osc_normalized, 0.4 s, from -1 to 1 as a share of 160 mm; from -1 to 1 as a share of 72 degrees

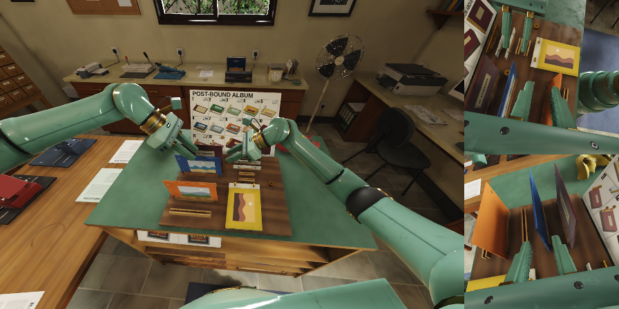R 529 -50 145, 15 78 -61, 98 -19 -1, 31. L 479 74 228, -12 -60 -79, -98 20 0, 26. Base. Head -7 46. Camera 125 -8 570, 69 -9 -72, -12 -99 0

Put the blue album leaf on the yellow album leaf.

[0.008, 0.055, 0.000, 0.000, 0.000, 0.000, 0.43, 0.003, 0.047, 0.014, -0.011, 0.004, 0.001, 0.53, 0.000, 0.000, 0.000, 0.000, 0.000]
